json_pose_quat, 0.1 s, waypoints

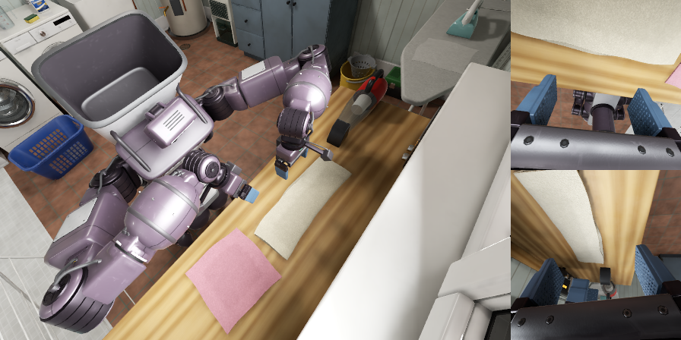R 560 6 192, 22 37 -90, -98 4 -22, 92. L 622 173 181, -1 -1 -100, 1 -100 1, 92. Camera 879 -204 820, -43 37 -82, 76 64 -11
{"right": {"position": [0.560, 0.006, 0.192], "rotation": [0.212, -0.691, 0.689, 0.056], "gripper": 0.092}, "left": {"position": [0.622, 0.173, 0.181], "rotation": [0.004, 1.000, 0.004, -0.006], "gripper": 0.092}}

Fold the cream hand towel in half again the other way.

{"right": {"position": [0.560, 0.006, 0.191], "rotation": [0.209, -0.692, 0.689, 0.053]}, "left": {"position": [0.648, 0.172, 0.129], "rotation": [0.004, 1.000, 0.005, -0.007]}}
